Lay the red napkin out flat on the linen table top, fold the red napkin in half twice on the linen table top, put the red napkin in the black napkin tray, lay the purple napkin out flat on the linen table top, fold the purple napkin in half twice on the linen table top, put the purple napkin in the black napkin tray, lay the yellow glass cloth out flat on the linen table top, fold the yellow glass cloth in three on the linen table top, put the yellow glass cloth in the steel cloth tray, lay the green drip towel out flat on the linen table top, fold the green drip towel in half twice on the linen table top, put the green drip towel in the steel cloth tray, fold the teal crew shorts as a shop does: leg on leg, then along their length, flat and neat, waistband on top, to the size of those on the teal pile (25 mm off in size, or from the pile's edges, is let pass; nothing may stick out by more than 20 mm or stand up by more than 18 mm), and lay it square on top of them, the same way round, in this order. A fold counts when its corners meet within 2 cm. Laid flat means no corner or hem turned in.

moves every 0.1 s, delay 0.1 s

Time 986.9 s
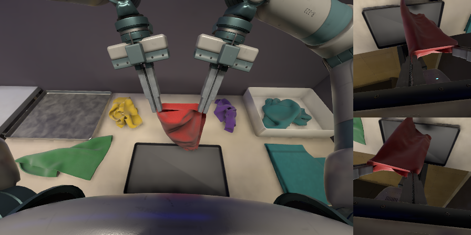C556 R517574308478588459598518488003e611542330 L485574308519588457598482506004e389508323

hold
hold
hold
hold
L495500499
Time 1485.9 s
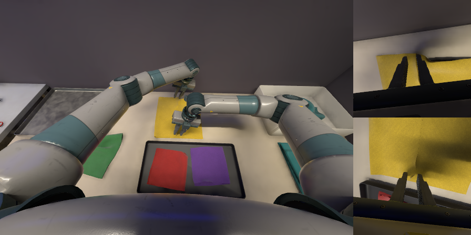C556 R501662335478597500597522496026e600594325 L500662405477596516597523500027e449587340

R511483498500500487500 L510482499499502487500
R506479499499500492505 L505479498500501491500e484493503
R502479500499500495500 L502479498500501495500
R500483500 L501482498500500497504
R500489499500500498497
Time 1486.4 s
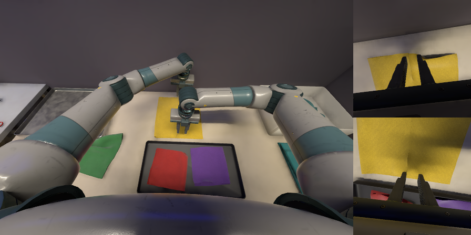C556 R506656335495600500600505496031e594587331 L504656404495599516600505497027e441586340

L500494499500500499497
hold
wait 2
L499499498
hold
hold
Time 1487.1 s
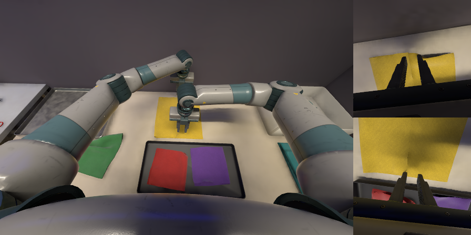C556 R506654335497600500600503496028e592585332 L504653404497599516600504497028e439585341

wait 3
L500499500
hold
L501499500
hold
hold
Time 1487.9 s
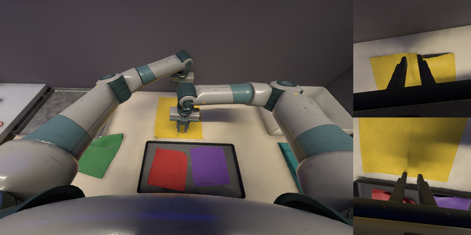C556 R506654335497600500600503496028e592585332 L504654404497599516600504497028e439585341

hold
R496503502500500499500
R492508505500500497500
R487516508500500494500
R485522509500500492500
